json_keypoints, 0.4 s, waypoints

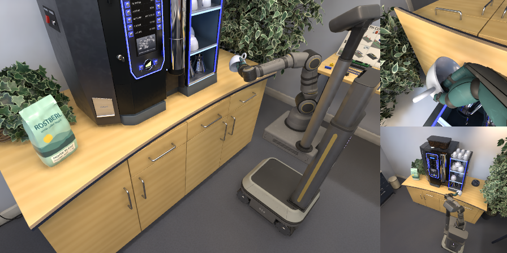R 437 162 1088, 71 -57 41, 33 -25 -91, 0, tips 13 34 104, 16 46 105, 4 45 105. Base. Camera -277 1284 1667, 53 -55 -64, -70 -71 3
{"arm": {"points": [352.2, 230.6, 1039.1, 434.0, 164.1, 1097.4, 440.5, 159.1, 1079.2], "thumb": [12.8, 34.4, 104.4], "index": [16.4, 45.7, 105.0], "middle": [3.7, 45.2, 104.5]}, "base": [0.0, 0.0, 0.000]}

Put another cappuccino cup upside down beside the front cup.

{"arm": {"points": [416.4, 227.6, 1054.1, 476.2, 208.5, 1156.8, 491.7, 203.8, 1145.0], "thumb": [15.4, 55.0, 95.1], "index": [16.5, 31.3, 98.5], "middle": [3.9, 38.4, 101.4]}}
